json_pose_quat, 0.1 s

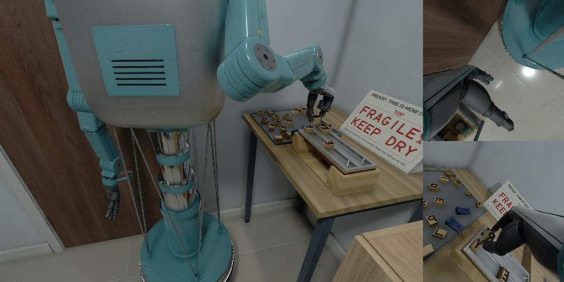R 57 -495 938, 0 1 -100, 44 -90 -1, 13, tips 15 27 124, 15 64 125, 6 45 62. L -73 278 542, -82 -3 -57, -54 -29 79, 96, tips 15 12 123, 21 -106 124, 4 -106 125. Base. Camera -648 -204 1268, 85 8 -52, 8 -100 -3
{"right": {"position": [0.057, -0.495, 0.938], "rotation": [0.006, -0.975, -0.223, 0.001], "gripper": 0.013, "thumb": [0.015, 0.027, 0.124], "index": [0.015, 0.064, 0.125], "middle": [0.006, 0.045, 0.062]}, "left": {"position": [-0.073, 0.278, 0.542], "rotation": [0.285, 0.717, -0.523, -0.364], "gripper": 0.096, "thumb": [0.015, 0.012, 0.123], "index": [0.021, -0.106, 0.124], "middle": [0.004, -0.106, 0.125]}, "base": [0.000, 0.000, 0.000]}

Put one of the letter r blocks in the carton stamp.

{"right": {"position": [0.036, -0.490, 0.937], "rotation": [0.008, -0.987, -0.159, 0.004], "gripper": 0.000, "thumb": [0.016, 0.040, 0.121], "index": [0.017, 0.052, 0.122], "middle": [0.006, 0.045, 0.063]}, "left": {"position": [-0.074, 0.279, 0.542], "rotation": [0.285, 0.716, -0.522, -0.364]}}
